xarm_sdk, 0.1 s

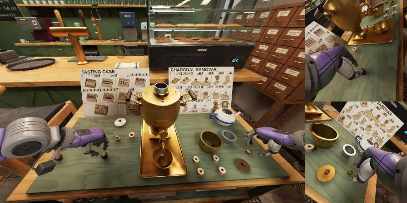R 359 -473 63, 0 0 -100, 100 4 0, 32, tips 15 23 124, 24 70 125, 6 70 125, -10 40 66. L 431 166 75, 0 0 -100, -64 77 0, 8, tips 15 -31 124, 16 -63 126, 7 -44 74, -10 -41 66. Base. Head -8 37. Camera 195 -12 479, 79 -11 -60, -14 -99 0
right.set_servo_cartesian([359.0, -473.0, 63.0, -179.7, 0.1, 92.4])
right.set_gripper_position(287)
right.move_thumb(15.0, 23.1, 124.2)
right.move_index(23.7, 70.5, 125.1)
right.move_middle(5.9, 70.4, 125.0)
right.move_ring(-9.9, 40.5, 66.1)
left.set_servo_cartesian([430.6, 166.5, 75.4, 180.0, 0.0, -140.1])
left.set_gripper_position(69)
left.move_thumb(14.7, -30.5, 124.4)
left.move_index(15.8, -63.0, 125.8)
left.move_middle(6.5, -43.6, 74.0)
left.move_ring(-9.9, -40.6, 66.1)
base.move(0.0, 0.0, 0.0)
head.move(-8.0, 37.1)

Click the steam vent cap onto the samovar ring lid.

right.set_servo_cartesian([359.2, -472.0, 45.0, -179.8, 0.1, 92.4])
right.move_thumb(15.0, 23.3, 124.4)
right.move_index(23.7, 70.2, 125.2)
right.move_middle(5.9, 70.3, 125.0)
right.move_ring(-9.9, 40.4, 65.7)
left.set_gripper_position(68)
left.move_thumb(14.5, -30.6, 124.3)
left.move_index(15.7, -62.9, 125.8)
left.move_middle(6.5, -43.7, 74.2)
left.move_ring(-9.9, -40.4, 65.3)
